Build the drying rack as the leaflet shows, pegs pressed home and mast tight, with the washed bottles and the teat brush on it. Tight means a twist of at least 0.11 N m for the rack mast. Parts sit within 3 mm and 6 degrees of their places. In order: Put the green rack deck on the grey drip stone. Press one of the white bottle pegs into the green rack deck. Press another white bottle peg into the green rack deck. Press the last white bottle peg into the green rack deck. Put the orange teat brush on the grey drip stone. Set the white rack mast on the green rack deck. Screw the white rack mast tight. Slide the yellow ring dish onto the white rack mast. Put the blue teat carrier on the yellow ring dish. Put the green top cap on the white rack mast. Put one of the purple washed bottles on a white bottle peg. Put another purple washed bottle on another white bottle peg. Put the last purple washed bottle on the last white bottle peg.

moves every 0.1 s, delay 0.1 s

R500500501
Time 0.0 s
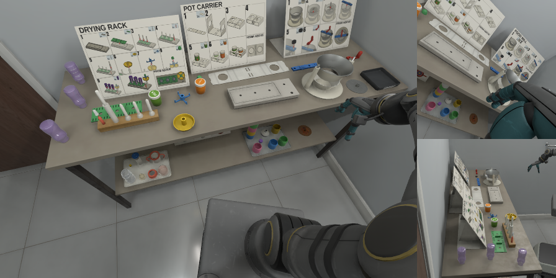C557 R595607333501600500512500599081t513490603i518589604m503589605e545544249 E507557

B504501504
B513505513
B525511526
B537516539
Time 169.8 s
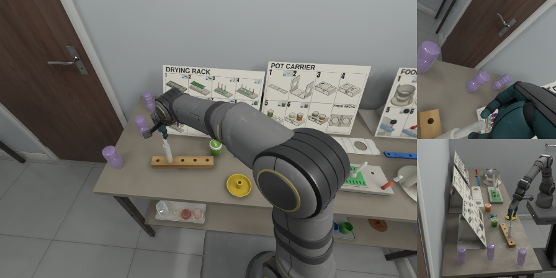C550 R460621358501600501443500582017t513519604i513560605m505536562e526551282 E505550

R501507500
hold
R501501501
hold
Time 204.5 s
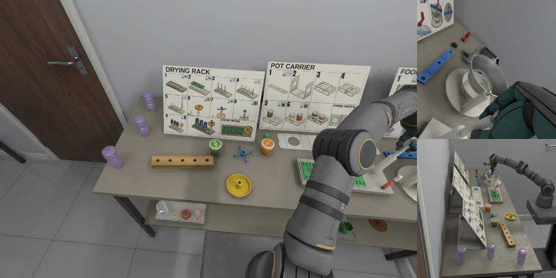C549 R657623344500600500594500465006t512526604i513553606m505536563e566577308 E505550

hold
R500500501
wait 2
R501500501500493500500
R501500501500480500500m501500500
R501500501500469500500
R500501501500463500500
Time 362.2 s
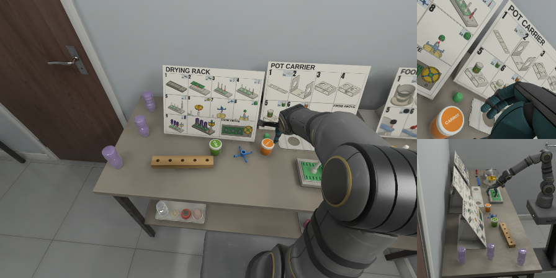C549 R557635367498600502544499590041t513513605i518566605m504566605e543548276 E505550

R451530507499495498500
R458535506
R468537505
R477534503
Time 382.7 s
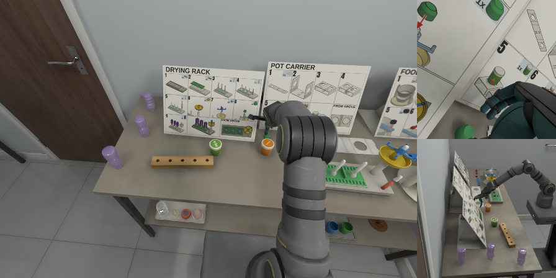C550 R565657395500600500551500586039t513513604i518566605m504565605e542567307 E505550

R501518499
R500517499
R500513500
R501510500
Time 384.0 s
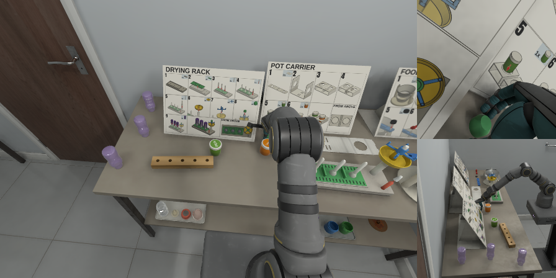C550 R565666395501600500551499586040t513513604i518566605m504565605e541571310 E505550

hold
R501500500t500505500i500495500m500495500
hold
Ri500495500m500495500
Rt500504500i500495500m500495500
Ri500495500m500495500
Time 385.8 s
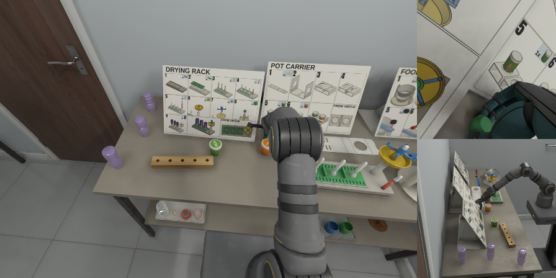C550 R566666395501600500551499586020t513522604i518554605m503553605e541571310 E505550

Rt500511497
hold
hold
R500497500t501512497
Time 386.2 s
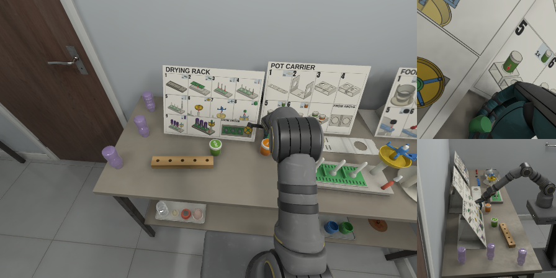C550 R566666395501600500551499586019t513522604i518554605m503553605e541571310 E505550

R500493500
R500487500m500496498
R501481500i499492497
R501474500t501513497
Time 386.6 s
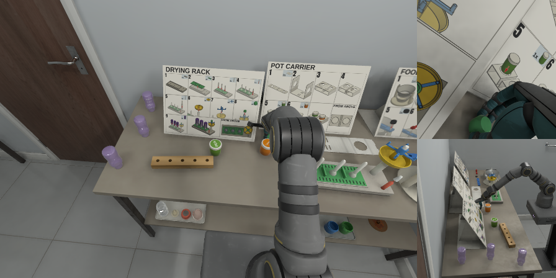C550 R565663395501600500551499586019t513522604i518554605m503553605e541570309 E505550

R502469499e510485487
R504463498i499492498
R508459496i499491498
R517458492500501500500
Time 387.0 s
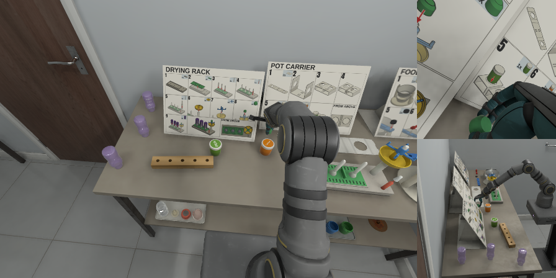C550 R566652394501600500551499586019t513522604i518554605m503553605e544564304 E505550

R525460487500503500500
R534465483500504500500
R538469481499505500500
R541472480499505500500
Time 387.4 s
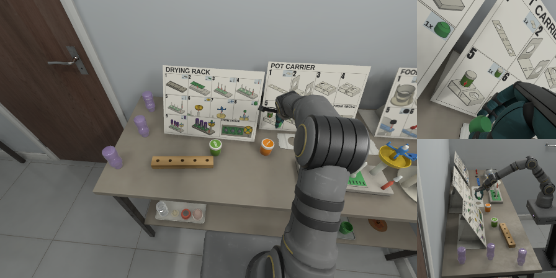C550 R577638389501600501555499584019t513522604i518554606m503553605e549558296 E505550

R541474479499505500500
R542474479500505500500
R544475479500504500500
R544476479500504500500
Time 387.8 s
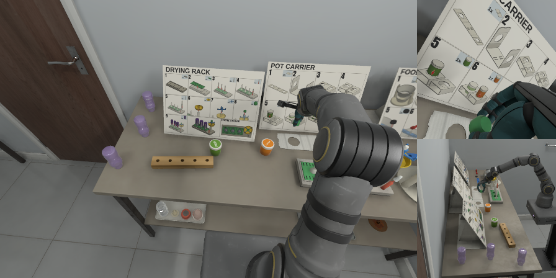C550 R591629382501600500559499581019t513522604i518554606m503553605e553555290 E505550

R545477478500505500500
R544479477500506500500
R544480476499506500500
R544482476499506500500
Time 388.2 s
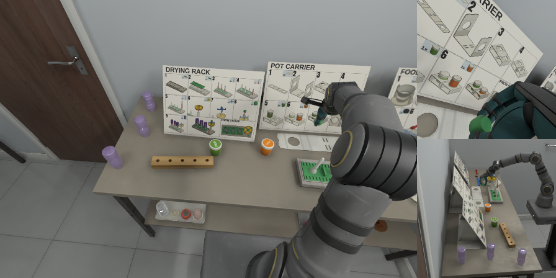C550 R605621374501600500564500577019t513522604i518554606m503553605e556553285 E505550

R545484476500506500500
R546486476500507500500
R546488475500507500500
R546488476500507499500
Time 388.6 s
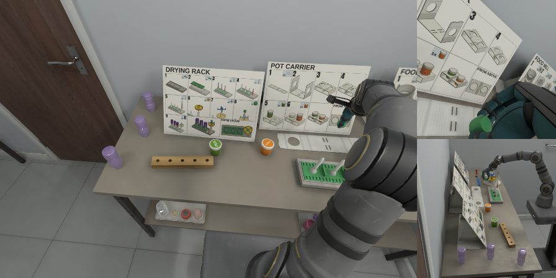C550 R618616367500600500569500573019t513522604i518554606m503553605e560553283 E505550

R545488476500506499500
R546488476500506500500
R546489475500507500500
R544491475500507500500
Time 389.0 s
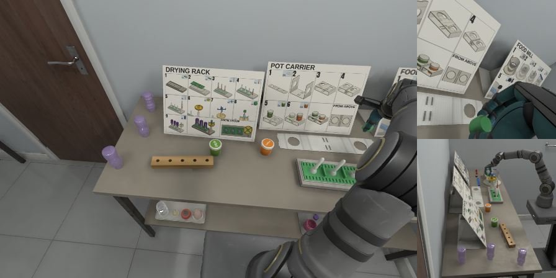C550 R636612357501600500575500566019t513522604i518554606m503553605e565555282 E505550

R541493476500506500500
R537496478500504500500
R532499480500503500500
R527501483500503499500
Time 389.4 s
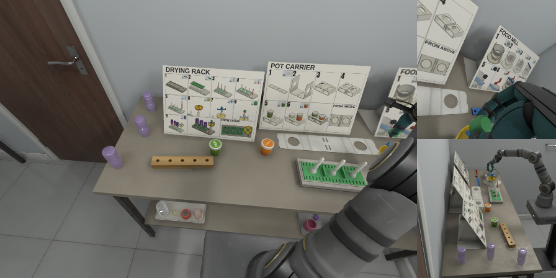C550 R649610349500600500579500562019t513522604i518554606m503553605e570557282 E505550

R521501486
R516501490
R511500493500501500500
R507500496
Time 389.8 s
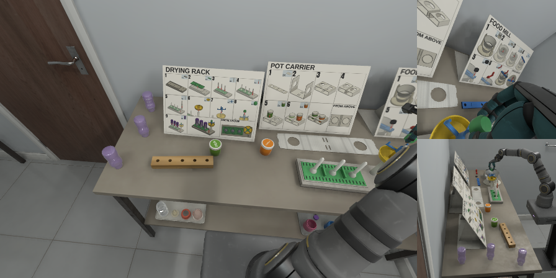C550 R655611345501600500580499560019t513522604i518554606m503553605e573559281 E505550

hold
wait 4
R499500501
hold
hold
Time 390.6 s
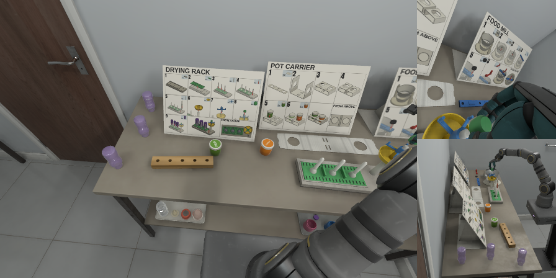C550 R656611345501600500580500560019t513522604i518554606m503553605e574559281 E505550

hold
R500504500
R500507499
R500510499
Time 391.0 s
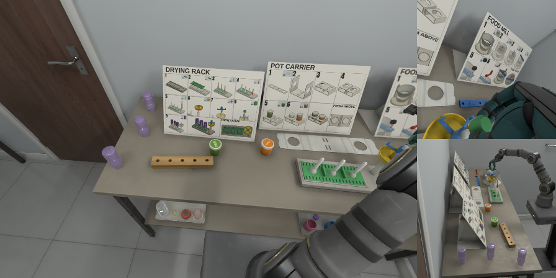C550 R656612344501600500580500560019t513522604i518554606m503553605e574559281 E505550

R500510500
R500509501
R500507501
hold
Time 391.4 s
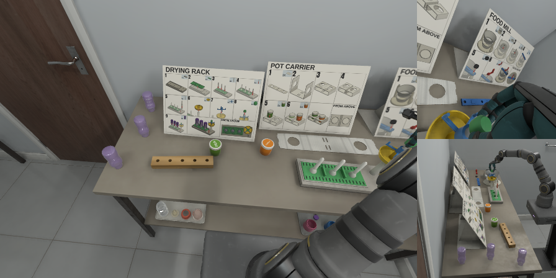C550 R656615344501600500580500560019t513522604i518554606m503553605e574560281 E505550

R500502500
hold
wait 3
R500501501
R500502501
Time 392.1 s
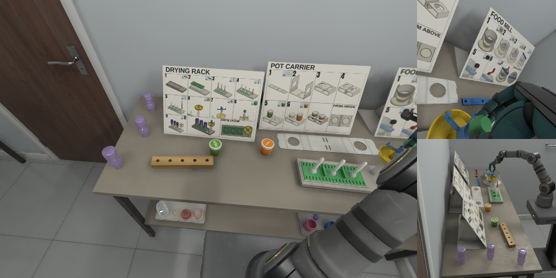C550 R656616344501600500580500560019t513522604i518554606m503553605e574560281 E505550

R500503501
R500503501
R500504500
R500504500
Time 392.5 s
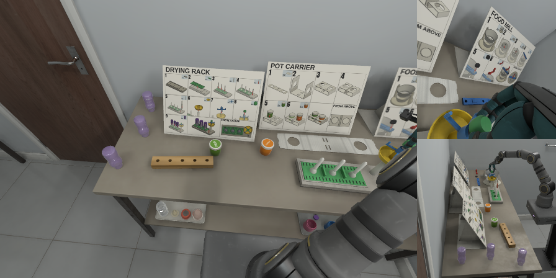C550 R656617345501600500580500560019t513522604i518554606m503553605e574560282 E505550

R500504500
R500504501
R500504501
R500504501
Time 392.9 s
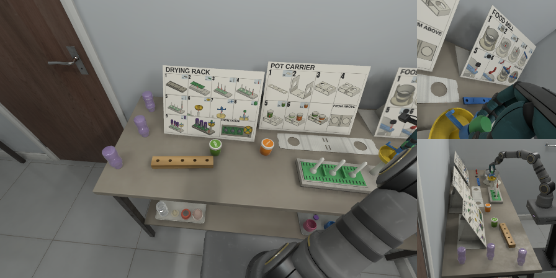C550 R656618344501600500580500560019t513522604i518553605m503553605e574560282 E505550

R500504501
R500504501
R500504501
R500500501
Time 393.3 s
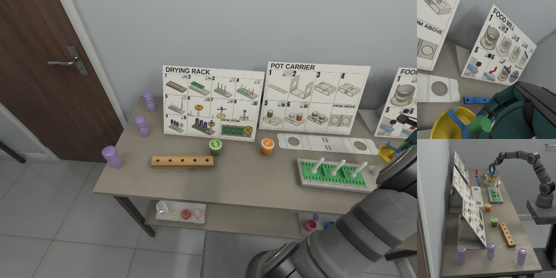C550 R656619345501600500580499560019t513522604i517553605m503553605e575560282 E505550

hold
hold
hold
hold
hold
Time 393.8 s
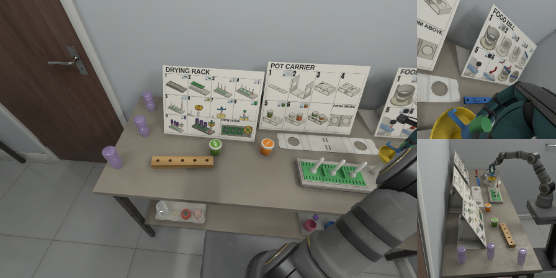C550 R656619345501600500580500560019t513522604i517553605m503553605e575560282 E505550

hold
Rt502522492i499486494m501494498
Rt503531487i499480492m501491497
Ri499480492
Rt503532486i500480491m501490496
Rm501489496
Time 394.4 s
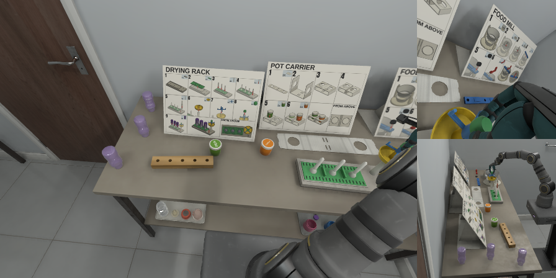C550 R656619345501600500580500560018t513523604i514553605m503553605e575560282 E505550

hold
hold
R500502500
R500504500
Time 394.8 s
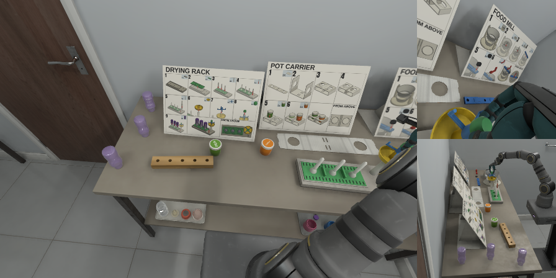C550 R656619345501600500580499560018t513522604i514553605m503553605e575560282 E505550

R500506500
R500508500
hold
R500509500
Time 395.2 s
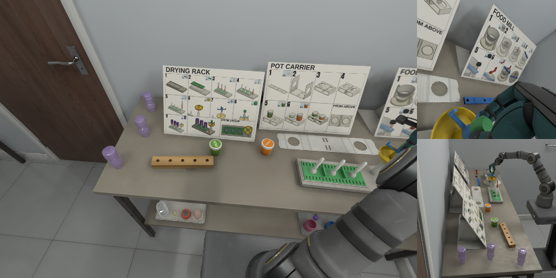C549 R657620344502600500580499560017t513523604i514553605m503553605e575561282 E505550

hold
hold
R501509501
Rt501532486
hold
R500509500
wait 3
R501503501
R501504501
R500505501
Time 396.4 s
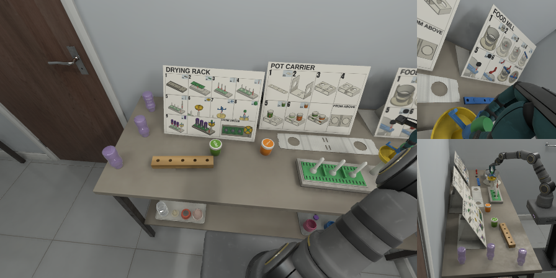C549 R657620345501600500580499560017t512522604i514553605m503553605e575561282 E505550

R500506500
hold
hold
R501500501500500500500
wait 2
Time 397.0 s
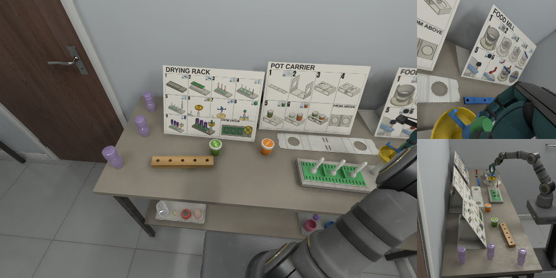C549 R657620345501600500580499559018t512522604i514552605m503553605e575561282 E505550

hold
R500500501t500532486
hold
hold
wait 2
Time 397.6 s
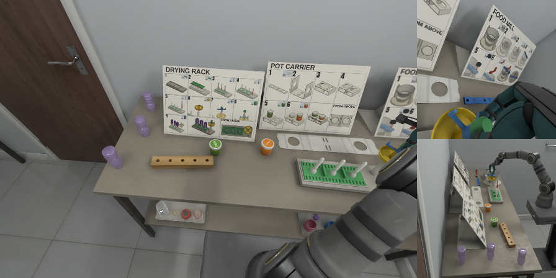C550 R656619345501600500580499560018t511522604i514552605m503553606e574560282 E505550

hold
hold
hold
hold
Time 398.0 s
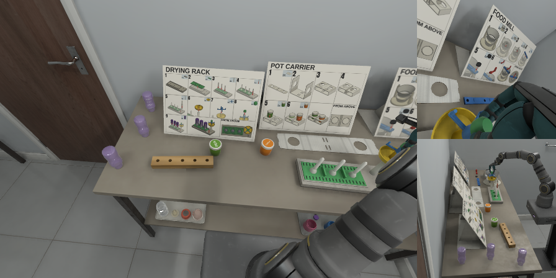C550 R656619345501600500580499560018t511522604i514552605m503553606e574560282 E505550

Rt500519494i502487496m500493497
Rt500502500i500499500m500499500
Rt500499500i499501500m500501500
Rt500499500i499502500m501502500
R500500500t500499500i499502500m500502500
R500500500t500499500i500503500m500503500
Rt501494499i501508500m500508499
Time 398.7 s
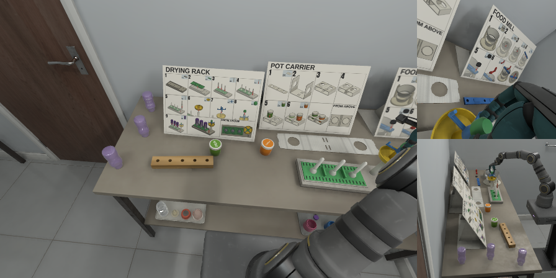C550 R656619345501600500580499560024t511519605i514555605m503555606e574560282 E505550

Rt501490499i501511500m500510499
Rt501494500i503508501m500509500
Ri503505500m500505500
hold
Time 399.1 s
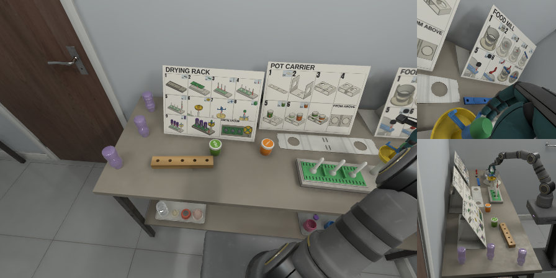C550 R656619345501600500580499560041t512511604i516565606m503566605e574560282 E505550

Rt501501500
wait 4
R500498500t500495500i500505500m500505500
R501495500t500493500i500507500m500507500
R501485500500500501500t500494500
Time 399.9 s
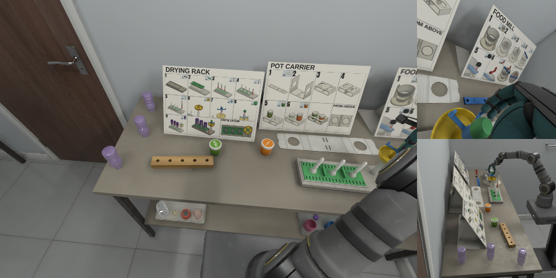C550 R656619345501600500580499560046t513510604i517569605m503569605e574560282 E505550

R498475500500499501500
R488471504500497500500
R475473509500494500500
R460483514499491500500
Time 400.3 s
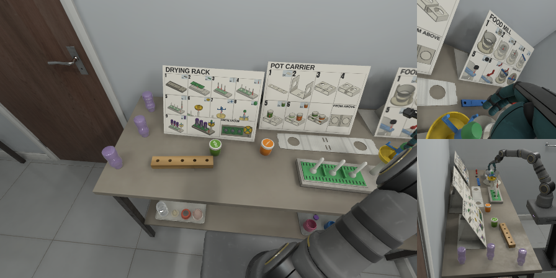C550 R654611345501600500579499561055t513506604i517573605m503573605e572558281 E505550

R451492518499489500500
R445498520500487500500
R444500521500487501500
R444500520500487501500
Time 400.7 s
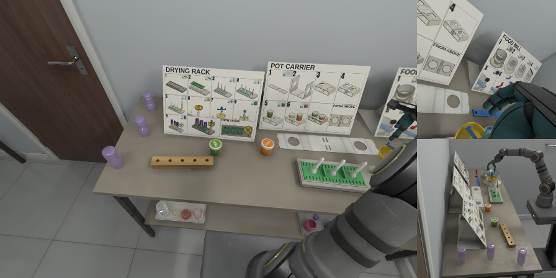C550 R635608352501600500569499573055t513506604i517573605m503574605e563552278 E505550

R444500521500487501500
R444499521500486501500
R444499521500486501500
R444500521500487501500
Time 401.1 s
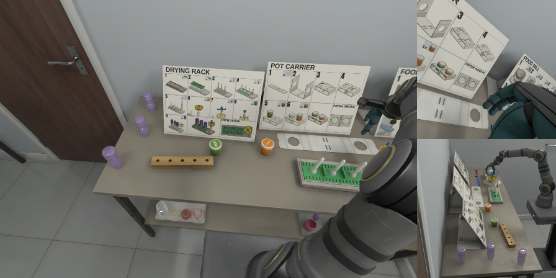C550 R619608358501600500558499581055t513506604i517573605m503574605e557549275 E505550

R444501521500487500500
R443501519499487500500
R442500517499487500500
R442501514500487501500
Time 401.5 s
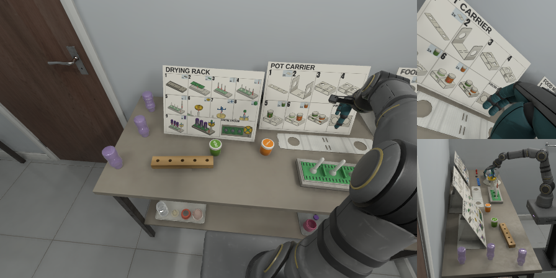C550 R597608366501600500543500590055t513506604i517573605m503574605e551548274 E505550

R442501512500487501500
R442502510500487501500
R441502508500487500500
R441502507500487500500
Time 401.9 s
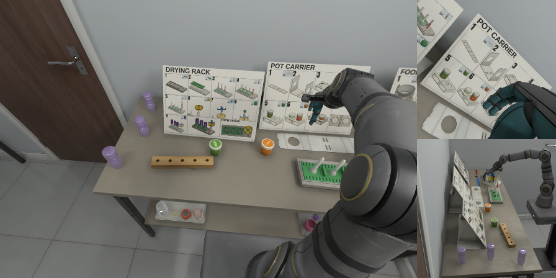C550 R580609369500600500531500595055t513506604i517573605m503574605e547547272 E505550

R441502507500487500500
R441502507500487501500
R442502507500487501500
R441503506500487501500
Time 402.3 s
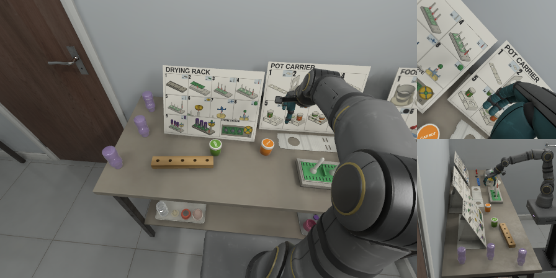C550 R560610371501600500516500599055t513506604i517573605m503574605e544546271 E505550

R442503506500487500500
R441503506500487500500
R441503506500487500500
R441503506500487501500
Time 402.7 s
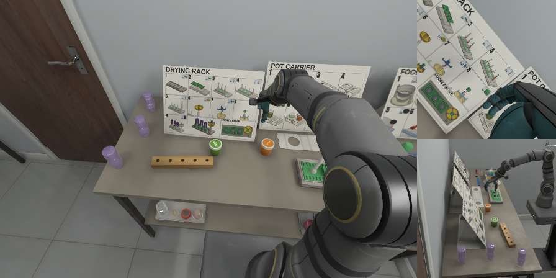C550 R537611374501600500498500600055t513506604i517573605m503574605e542547272 E505550

R441503504500487501500
R442504502500488501500
R441506500500488500500
R442507498500488500500
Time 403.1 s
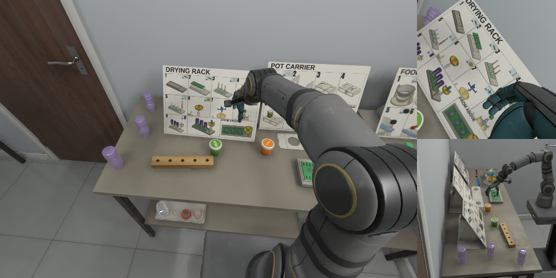C550 R517613375500600500484500599055t513506604i517573605m503574605e541548276 E505550

R442508496500488500500
R443509494500489501500
R443509493500489501500
R442509493501489501500e493507517
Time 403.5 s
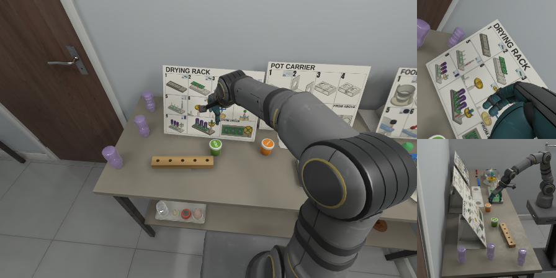C550 R499615373500600500472500596055t513506604i517573605m503574605e539549281 E505550

R442509492500489500500
R443509492501489500500
R443509492500489500500
R443509491500488501500
